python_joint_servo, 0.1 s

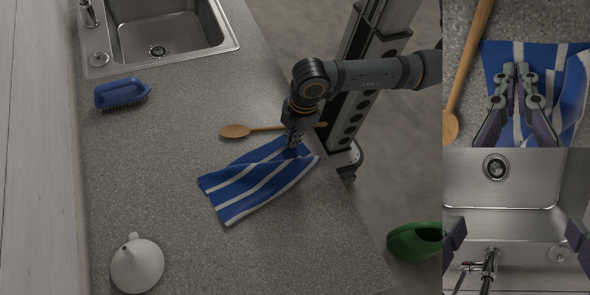R joints 51 0 56 0 -107 0, 641 -216 160, 0 0 -100, 0 100 0, 106. L joints -12 45 107 44 -90 30, 375 382 24, -1 0 -100, -31 95 0, 2. Torso joints 876. Camera 692 818 765, -15 -53 -84, -96 28 0
right.servo_j([0.893, 0.000, 0.973, 0.000, -1.865, 0.000])
right.gripper.move(0.106)
left.servo_j([-0.213, 0.784, 1.862, 0.765, -1.576, 0.517])
left.gripper.move(0.002)
torso.move(0.876)

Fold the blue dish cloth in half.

left.servo_j([-0.179, 0.821, 1.889, 0.798, -1.657, 0.544])
left.gripper.move(0.000)
